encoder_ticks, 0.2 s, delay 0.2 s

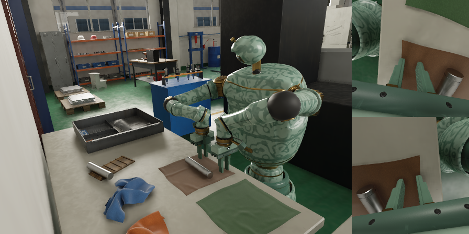R joints 88 28 -87 123 -142 114 146, 395 -73 16, 0 1 -100, -100 1 0, 24. L joints 119 22 -119 123 110 -74 28, 396 77 16, 0 0 -100, 100 0 0, 24. Torso joints 213. Base. Camera 1013 736 570, -48 -81 -32, -85 53 -7
3049,2370,1060,3446,429,3350,3712,24,3407,2296,690,3446,3303,1208,2365,24,213,0,0,2048

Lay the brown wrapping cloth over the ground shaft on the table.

3041,2371,1058,3439,426,3342,3709,24,3398,2294,687,3441,3293,1211,2364,24,213,0,0,2048
